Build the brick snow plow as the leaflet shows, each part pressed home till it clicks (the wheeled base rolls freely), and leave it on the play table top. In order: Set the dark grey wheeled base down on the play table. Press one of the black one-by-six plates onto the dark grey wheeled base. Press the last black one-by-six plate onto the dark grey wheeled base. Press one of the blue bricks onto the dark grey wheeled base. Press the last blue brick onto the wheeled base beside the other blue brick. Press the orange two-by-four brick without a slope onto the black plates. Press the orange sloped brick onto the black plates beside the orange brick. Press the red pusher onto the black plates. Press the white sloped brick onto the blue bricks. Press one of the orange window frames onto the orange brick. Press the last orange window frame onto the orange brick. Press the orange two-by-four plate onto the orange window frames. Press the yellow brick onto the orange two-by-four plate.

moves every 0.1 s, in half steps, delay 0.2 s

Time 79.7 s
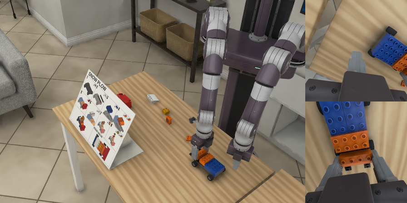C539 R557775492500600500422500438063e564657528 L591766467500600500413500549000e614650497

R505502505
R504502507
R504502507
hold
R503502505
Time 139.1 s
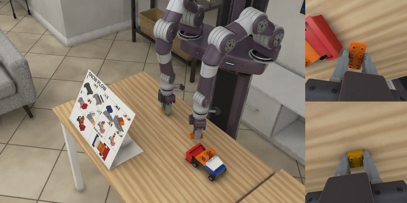C539 R521784578500600500447500585031e516658570 L557768513499600501483499598031e573642522

L529460400499444498500
L525472414499458498500
L519490437498474499500
L511504459498488499500
L505506481
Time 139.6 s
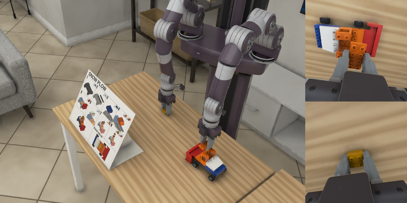C539 R521784578500600500447500585031e516658570 L563758488500600501437499578031e583637510

hold
L502498501
hold
hold
hold
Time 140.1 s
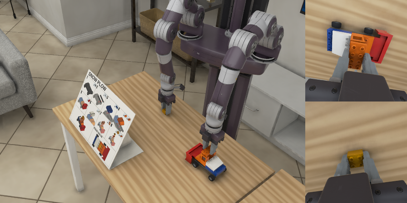C539 R521784578500600500447500585031e516658570 L564759484500600500436500576031e584639509

L504504501
L506508502
L506510502
L502506501
hold
hold
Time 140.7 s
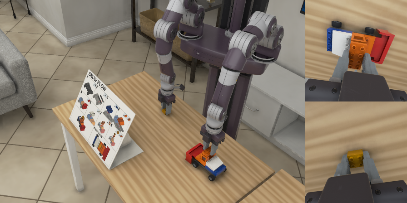C539 R521784578500600500447500585031e516658570 L565760484500600500436500576031e584640508

L500502500
hold
hold
hold
hold
